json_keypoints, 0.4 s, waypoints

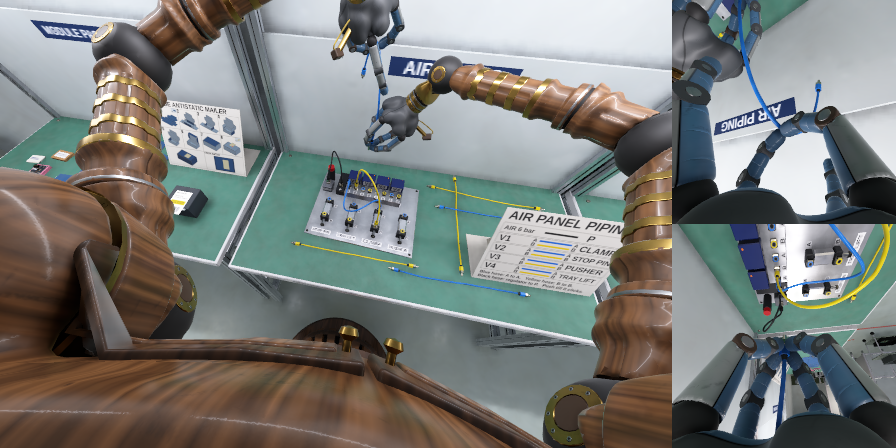R 764 60 324, 0 54 -84, -64 64 41, 9, tips 0 -13 178, 15 1 178, 1 15 178, -14 -1 178. L 839 91 572, 59 -23 -77, -16 91 -39, 0, tips 0 7 164, 115 0 177, 0 -10 163, -116 0 177. Base. Camera 105 18 870, 49 13 -86, 25 -97 0
{"right": {"points": [764.1, -4.7, 424.8, 773.4, 50.7, 317.7, 754.6, 69.5, 329.8], "thumb": [0.0, -13.5, 177.9], "index": [15.0, 0.6, 178.4], "middle": [0.9, 15.3, 178.0], "ring": [-14.0, -0.7, 178.2]}, "left": {"points": [768.4, 119.3, 665.0, 837.7, 100.2, 568.4, 840.8, 82.1, 576.3], "thumb": [0.0, 6.6, 163.8], "index": [115.4, 0.3, 176.6], "middle": [0.0, -10.4, 163.4], "ring": [-115.7, 0.1, 176.5]}, "base": [0.0, 0.0, 0.000]}

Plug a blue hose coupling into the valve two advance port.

{"right": {"points": [768.5, 10.0, 350.1, 784.1, 54.9, 239.4, 773.4, 70.5, 246.1], "thumb": [0.0, 2.5, 167.8], "index": [-9.0, -1.4, 163.4], "middle": [-0.6, -7.7, 163.6], "ring": [9.0, 0.2, 164.2]}, "left": {"points": [786.4, 158.1, 558.1, 856.4, 112.0, 471.6, 850.7, 94.3, 478.8], "thumb": [0.0, -11.3, 145.9], "index": [115.3, 0.3, 176.6], "middle": [0.3, 16.8, 137.8], "ring": [-115.3, 0.1, 176.7]}, "base": [0.1, 0.0, 0.000]}
